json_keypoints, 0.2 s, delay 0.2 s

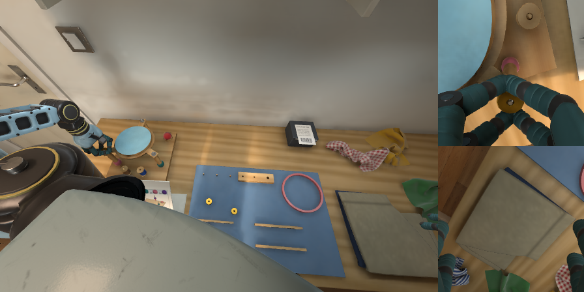R 378 -440 283, 0 0 -100, 50 87 1, 112, tips 19 -66 131, 19 66 131, -19 66 131, -19 -66 131. L 194 609 139, 0 0 -100, -99 -11 0, 0, tips 19 -1 129, 19 -8 129, -19 -1 130, -19 5 131. Base. Head 29 57. Camera 113 33 713, 47 26 -84, 48 -88 0
{"right": {"points": [377.3, -440.2, 402.6, 345.0, -496.8, 282.2, 410.5, -382.6, 282.9], "thumb": [18.6, -65.9, 131.1], "index": [18.6, 65.7, 131.2], "middle": [-18.6, 65.7, 131.2], "ring": [-18.6, -65.7, 131.2]}, "left": {"points": [194.3, 608.4, 258.6, 183.9, 607.9, 138.6, 203.8, 610.0, 138.6], "thumb": [18.9, -0.8, 128.6], "index": [18.6, -7.6, 129.3], "middle": [-18.6, -1.2, 130.0], "ring": [-18.6, 5.2, 130.9]}, "base": [0.0, 0.0, 0.000], "head": [0.500, 1.000]}

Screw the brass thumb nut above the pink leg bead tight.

{"right": {"points": [377.1, -440.1, 402.4, 344.8, -496.9, 282.2, 410.2, -382.6, 282.7]}, "left": {"points": [193.3, 608.7, 253.8, 182.9, 608.0, 133.8, 202.8, 610.2, 133.7], "thumb": [18.3, -17.2, 117.4], "index": [18.6, 20.4, 111.3], "middle": [-18.6, 27.7, 108.0], "ring": [-18.6, -26.8, 107.9]}, "base": [0.0, 0.1, 0.000], "head": [0.499, 0.998]}
